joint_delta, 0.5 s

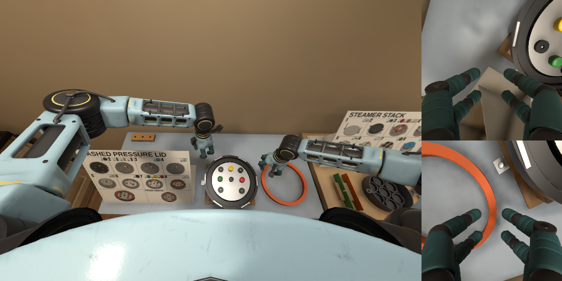R joints 58 67 -102 112 59 -59 -2, 343 -282 67, 0 0 -100, 52 85 0, 27, tips 18 -22 131, 19 22 131, -19 22 131, -19 -22 131. L joints 79 20 -105 98 78 -77 113, 394 37 160, -5 7 -100, -85 -53 0, 31, tips 18 24 131, 19 -24 131, -19 -23 131, -19 23 131. Torso joints 907. Base. Head 0 60. Camera 120 -2 730, 49 0 -87, 0 -100 0

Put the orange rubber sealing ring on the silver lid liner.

R499499500499500501499501t500500500i500501500m500500500r500500500 L535703482544504569145500i500500500m500500500r500500500 B500500500
